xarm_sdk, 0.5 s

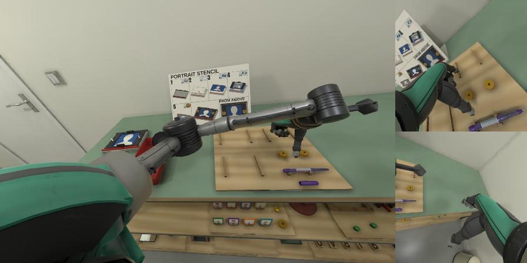R 532 -199 242, 0 0 -100, 100 0 0, 96, tips 15 -12 123, 21 106 124, 4 106 125, -13 107 122, -28 104 102. L 611 86 66, 1 0 -100, -80 -60 -1, 72, tips 15 12 123, 16 -106 124, 6 -44 75, -10 -40 68, -22 -39 61. Base. Head 41 26. Camera 166 60 410, 56 59 -58, 64 -76 -14
right.set_servo_cartesian([532.0, -198.9, 241.6, -179.9, 0.0, 90.0])
right.set_gripper_position(850)
right.move_thumb(15.0, -12.0, 123.1)
right.move_index(21.1, 105.7, 124.2)
right.move_middle(4.0, 106.2, 125.3)
right.move_ring(-12.5, 106.7, 121.6)
right.move_little(-28.2, 104.4, 102.2)
left.set_servo_cartesian([610.8, 85.6, 65.8, -179.7, -0.4, -53.0])
left.set_gripper_position(640)
left.move_thumb(15.3, 12.2, 123.0)
left.move_index(15.5, -105.9, 123.7)
left.move_middle(6.3, -44.3, 75.2)
left.move_ring(-10.2, -40.2, 68.4)
left.move_little(-21.6, -38.9, 60.9)
base.move(0.0, 0.0, 0.0)
head.move(41.0, 26.4)

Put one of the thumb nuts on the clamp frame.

right.set_servo_cartesian([532.0, -198.8, 241.6, -179.9, 0.0, 90.0])
right.move_thumb(14.9, -11.9, 123.1)
left.set_servo_cartesian([594.8, 82.1, 31.5, -179.7, 0.1, -53.5])
left.set_gripper_position(370)
left.move_thumb(15.0, -9.1, 124.8)
left.move_index(15.0, -82.8, 125.5)
left.move_middle(6.4, -44.2, 74.8)
left.move_ring(-10.3, -40.3, 66.3)
left.move_little(-21.4, -39.0, 60.6)
base.move(0.0, -0.1, 0.0)
head.move(40.9, 26.3)
